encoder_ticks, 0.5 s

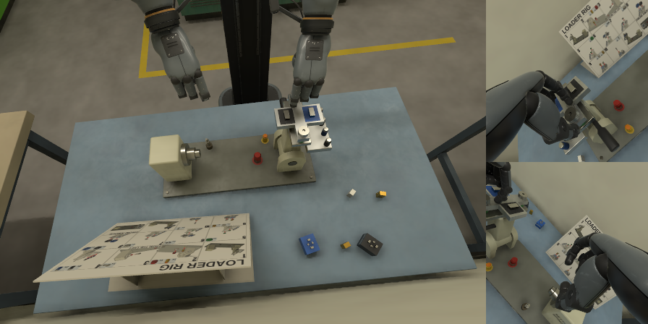R joints 90 92 -86 122 -100 51 -138, 500 -169 318, 0 0 -100, 97 26 0, 17, tips 17 23 107, 26 69 109, 6 44 75, -13 40 66. L joints 64 65 -70 134 44 -74 79, 512 69 277, 1 -1 -100, -98 18 -1, 20, tips 16 -21 124, 26 -72 125, 6 -44 75, -13 -40 67. Torso joints 689. Base. Camera 881 -75 752, -40 -1 -92, 10 99 -5
3071,3096,1073,3439,905,2626,483,17,17,23,107,26,69,109,6,44,75,-13,40,66,2780,2793,1248,3576,2544,1202,2947,20,16,-21,124,26,-72,125,6,-44,75,-13,-40,67,689,0,0,2048

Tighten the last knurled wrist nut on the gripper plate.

3070,3095,1073,3437,905,2626,482,16,17,23,107,26,69,109,6,44,74,-13,40,67,2783,2790,1247,3573,2553,1197,2944,12,16,-26,124,25,-67,125,6,-44,74,-13,-41,66,688,0,0,2048
